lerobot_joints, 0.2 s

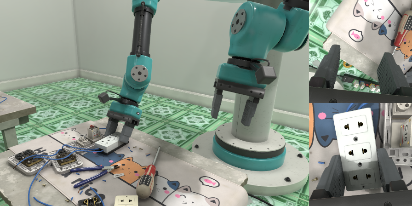R joints 6 109 50 24 -14 -52, 683 -113 311, 53 14 -83, 26 -97 0, 48. L joints 21 80 97 -146 21 161, 619 233 468, 26 -2 -97, 60 -78 17, 56. Camera 1073 484 660, -64 -70 -32, -74 68 1
{"right_j1.pos": 5.6, "right_j2.pos": 108.9, "right_j3.pos": 50.3, "right_j4.pos": 24.3, "right_j5.pos": -13.6, "right_j6.pos": -52.0, "right_grip.pos": 51, "left_j1.pos": 20.9, "left_j2.pos": 80.4, "left_j3.pos": 96.6, "left_j4.pos": -146.4, "left_j5.pos": 21.4, "left_j6.pos": 161.2, "left_grip.pos": 60}

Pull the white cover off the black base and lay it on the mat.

{"right_j1.pos": 6.0, "right_j2.pos": 110.5, "right_j3.pos": 52.0, "right_j4.pos": 11.8, "right_j5.pos": -19.2, "right_j6.pos": -40.1, "right_grip.pos": 40, "left_j1.pos": 21.0, "left_j2.pos": 80.4, "left_j3.pos": 96.6, "left_j4.pos": -146.3, "left_j5.pos": 21.4, "left_j6.pos": 161.1, "left_grip.pos": 60}
